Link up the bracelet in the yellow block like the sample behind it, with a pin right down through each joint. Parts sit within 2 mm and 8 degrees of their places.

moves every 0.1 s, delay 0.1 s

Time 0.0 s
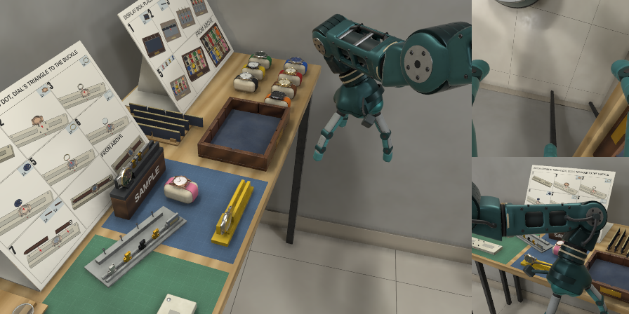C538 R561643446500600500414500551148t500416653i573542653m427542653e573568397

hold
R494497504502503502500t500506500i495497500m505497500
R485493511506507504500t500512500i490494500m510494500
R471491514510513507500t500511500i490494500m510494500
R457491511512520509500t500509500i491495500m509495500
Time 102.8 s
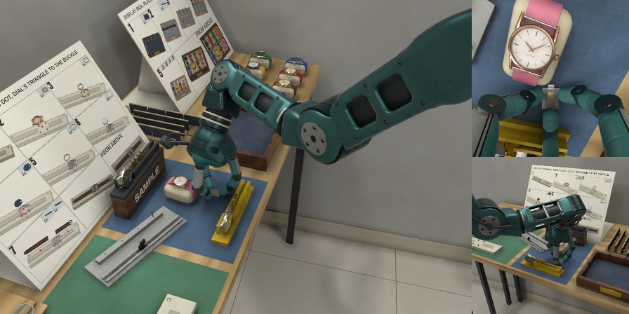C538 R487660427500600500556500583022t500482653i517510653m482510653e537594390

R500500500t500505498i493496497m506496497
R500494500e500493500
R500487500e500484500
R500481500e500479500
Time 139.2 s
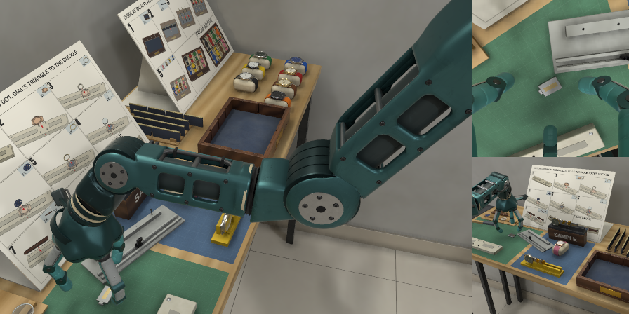C538 R444652364500600500598500521079t500446653i538522653m460523653e527591356

R500507500t500512500i489494500m511494500
R501506500t500512500i495497500m510494500
R500505500t500513500i495497500m505497500
R500503500t500513500m504498500
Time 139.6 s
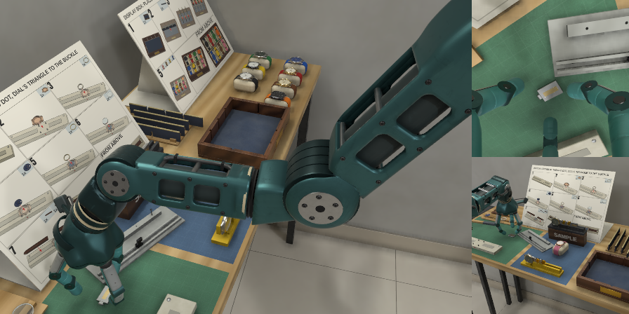C538 R444655364500600500598500521052t500459653i526515653m473516653e526591356

R500502500t500503499i494497499m505497499
R500501500t500504498i493496497m507496497
Rt500502500i500500499m500500499
Rt500506499i498499499m502499499
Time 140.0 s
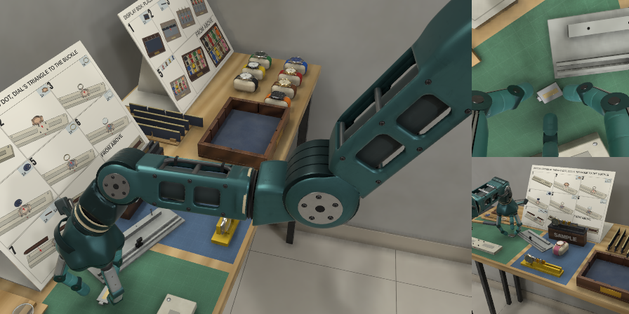C538 R444656364500600500598500521037t500468652i521512652m479512652e526591356

Rt500506499i498499499m502499499
R500502500t500501500i503502501m498501501
R500506500
R500508500m496502502
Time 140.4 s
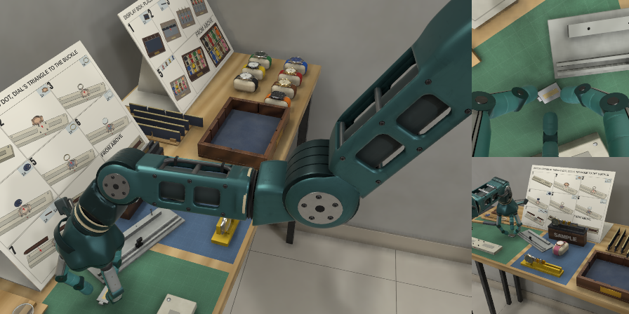C538 R444656364499600500598501521031t500474651i519511651m480511651e526591356

R499506500i502501501
R499504500
hold
R500501499
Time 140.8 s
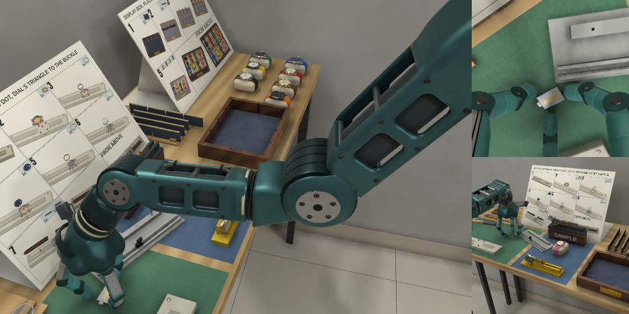C538 R444659364500600500598500521038t500472652i524514652m477513653e526591356

hold
hold
hold
R500501500
R500502500
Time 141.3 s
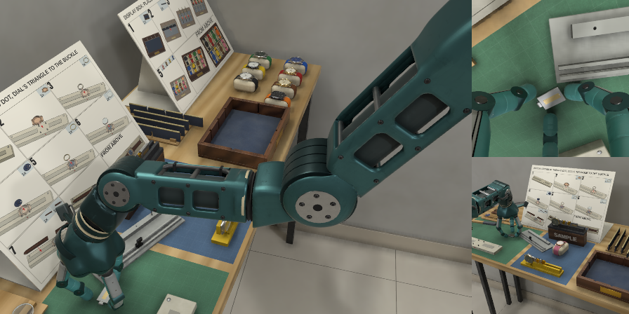C538 R444659363499600500598501521038t500472652i524514652m477513653e526591356

R500502500
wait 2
Rt500504500i496498500m504498500
Rm505497500
Rt500504500i496498500
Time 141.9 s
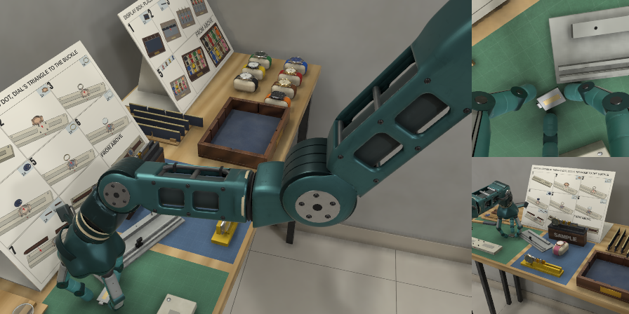C538 R444660363500600500598500521037t500473652i523514652m477513653e525591356

R500501501t500504500i496498500m505497500
Rt500504500i496498500m505497500
Rt500504500i496498500m505497500
R500501500t500504500i496497500m505497500
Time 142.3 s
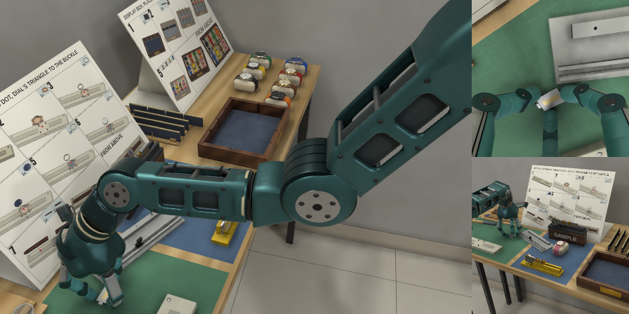C538 R444660364500600500598501521025t500479652i519511653m483510653e525591356

Rt500504501i499500500m501500500
Rt500501499i497498498m504498498
Rt500503498i494496496m507496496
Ri494497497
Rt500504498i494497498m507496497
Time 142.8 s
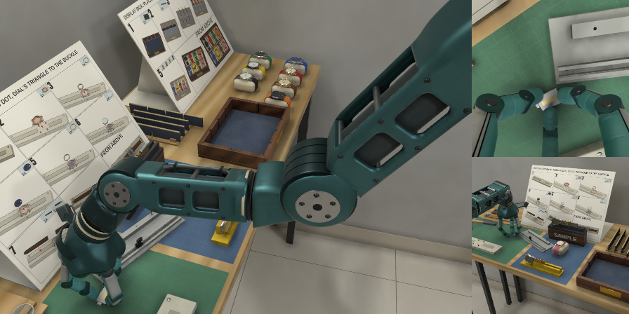C538 R444660364499600500598501521019t500481652i516509652m485508652e525591356

Rt500503499
R500501500
R500500500
R500498500
R500496500
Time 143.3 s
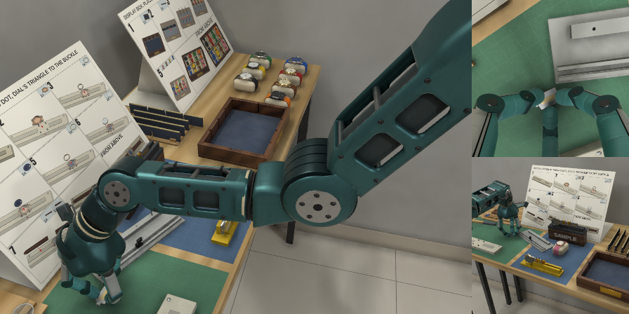C538 R444659364499600500598501521015t500483651i513508651m487507652e526591356

R500493500
R501491500
R500490500
R500492499
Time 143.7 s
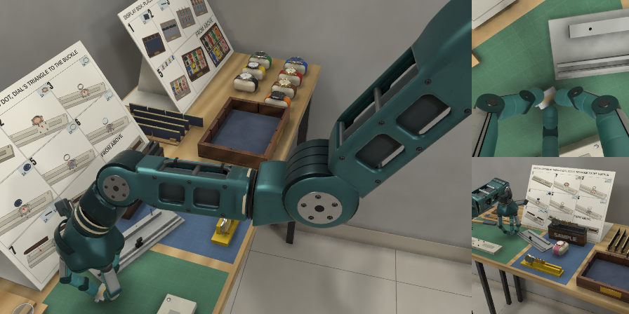C538 R444656364499600500598501521014t500483652i513507651m487507652e526591356

R500493499
R500496500500500499500
hold
hold
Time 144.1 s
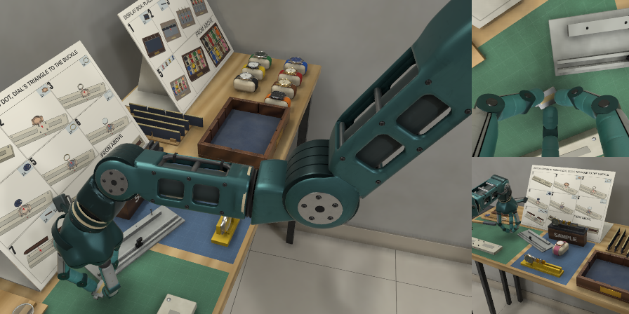C538 R444654363500600500598500521014t500483652i513507651m487507652e526591355

R503500499
R507500498500500499500
R511500497499500496500
R513500496498501494500
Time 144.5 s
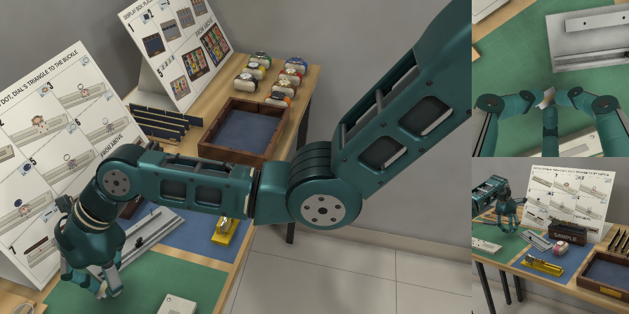C538 R445654363501600500598499521014t500483652i513507651m487507652e527592355

R517499495497501491500
R522499493496500488500
R526500492495500486500
R528501492494501484500
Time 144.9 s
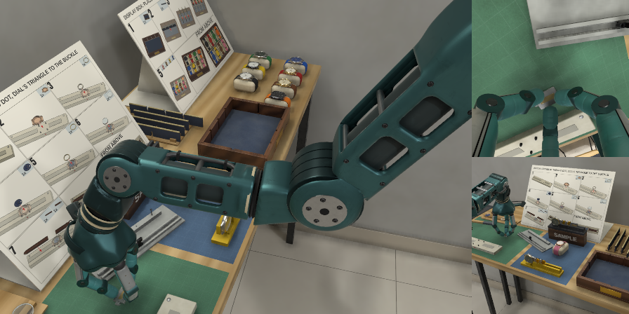C538 R455654360516599495597485520014t500483652i513507651m487507652e528592355

R524501493495501486500
R517501494497500490500
R513502496498500493500
R510503497
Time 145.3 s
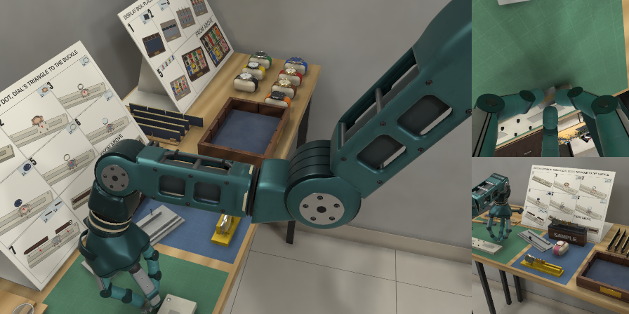C538 R464654357533594489593470521014t500483652i513507651m487507652e527591356

R507504498499500498500
R504504498
R501503500500500500500
hold
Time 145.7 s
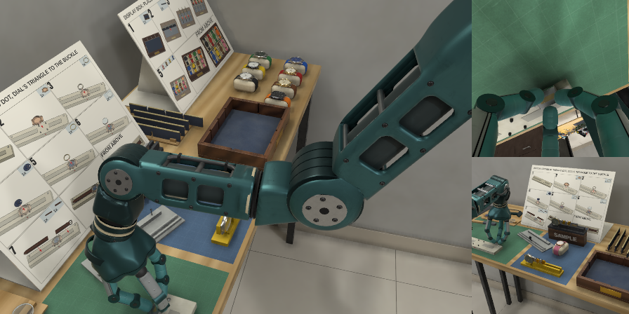C538 R467656356536593488592467521014t500483652i513507651m487507652e528592355

R500500500
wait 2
R500501500
R500502500
R500503500
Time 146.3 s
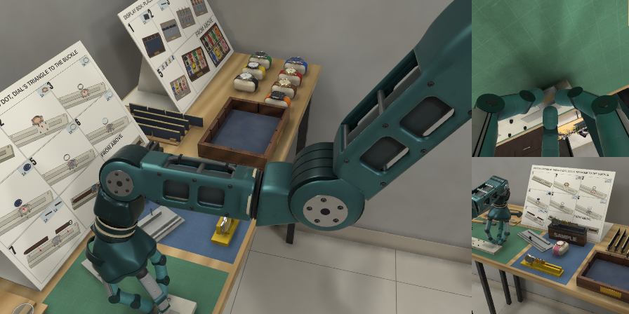C538 R467656356535593488592468521014t500483652i512507651m487507652e528592355

R500503500
hold
hold
Rt500499500i501501500m501500499
Rt500494500i507504501m493504500
